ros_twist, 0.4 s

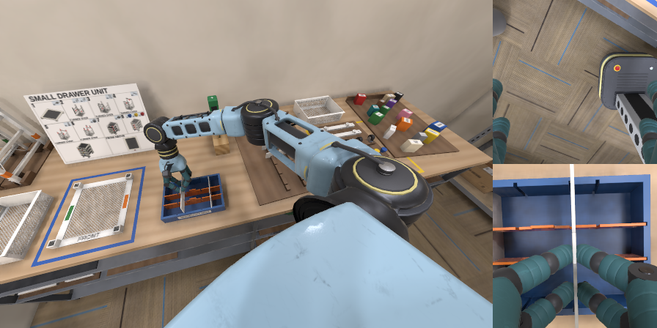R 498 -70 864, -29 17 -94, 50 87 0, 0, tips 18 -7 129, 19 6 130, -19 7 130, -19 -6 130. L 377 426 1142, 0 0 -100, 0 -100 0, 112, tips 19 66 131, 19 -66 131, -19 -66 131, -19 66 131. Base. Head -41 53. Camera 109 -48 1403, 45 -40 -80, -66 -75 0

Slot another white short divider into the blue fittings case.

right_twist: {linear: {x: -0.008, y: -0.012, z: -0.005}, angular: {x: 0.00, y: 0.00, z: -0.02}}
right_gripper: {position: 0.000}
right_thumb: {thumb_x: 0.000, thumb_y: 0.000, thumb_z: 0.000}
right_index: {index_x: 0.000, index_y: 0.000, index_z: 0.000}
right_middle: {middle_x: 0.000, middle_y: 0.000, middle_z: 0.000}
right_ring: {ring_x: 0.000, ring_y: 0.000, ring_z: 0.000}
left_twist: {linear: {x: 0.000, y: 0.000, z: 0.000}, angular: {x: 0.00, y: 0.00, z: 0.00}}
left_gripper: {position: 0.112}
left_thumb: {thumb_x: 0.000, thumb_y: 0.000, thumb_z: 0.000}
left_index: {index_x: 0.000, index_y: 0.000, index_z: 0.000}
left_middle: {middle_x: 0.000, middle_y: 0.000, middle_z: 0.000}
left_ring: {ring_x: 0.000, ring_y: 0.000, ring_z: 0.000}
cmd_vel: {linear: {x: 0.000, y: 0.000}, angular: {z: 0.000}}
head: {pan: 0.00, tilt: 0.00}
